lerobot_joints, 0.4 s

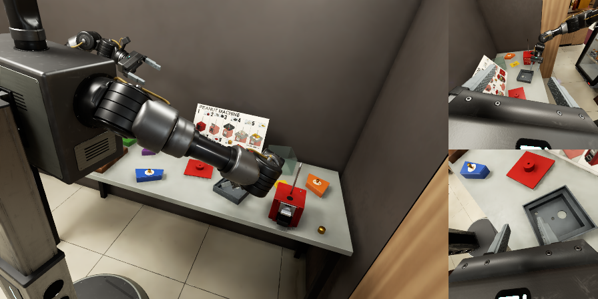R joints 46 53 -64 68 -52 23 27, 541 -363 112, 21 67 -71, 94 -35 -5, 57. L joints 65 42 -48 113 -50 10 -120, 536 71 499, 18 -93 -31, -95 -8 -31, 110. Torso joints 879. Base. Camera -322 -671 841, 79 33 -52, 45 -88 13
{"right_j1.pos": 45.8, "right_j2.pos": 52.8, "right_j3.pos": -64.2, "right_j4.pos": 67.5, "right_j5.pos": -52.1, "right_j6.pos": 22.7, "right_j7.pos": 27.5, "right_grip.pos": 51, "left_j1.pos": 65.3, "left_j2.pos": 42.4, "left_j3.pos": -47.8, "left_j4.pos": 113.0, "left_j5.pos": -49.7, "left_j6.pos": 10.0, "left_j7.pos": -120.3, "left_grip.pos": 100, "t1.pos": 879.5, "forward.pos": 0.0, "left.pos": 0.0, "turn_left.pos": 0.0}

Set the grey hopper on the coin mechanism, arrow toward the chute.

{"right_j1.pos": 56.4, "right_j2.pos": 44.2, "right_j3.pos": -76.9, "right_j4.pos": 51.9, "right_j5.pos": -59.1, "right_j6.pos": 23.8, "right_j7.pos": 12.7, "right_grip.pos": 51, "left_j1.pos": 65.3, "left_j2.pos": 42.4, "left_j3.pos": -47.7, "left_j4.pos": 113.1, "left_j5.pos": -49.7, "left_j6.pos": 10.0, "left_j7.pos": -120.3, "left_grip.pos": 100, "t1.pos": 879.5, "forward.pos": 0.0, "left.pos": 0.0, "turn_left.pos": 0.0}
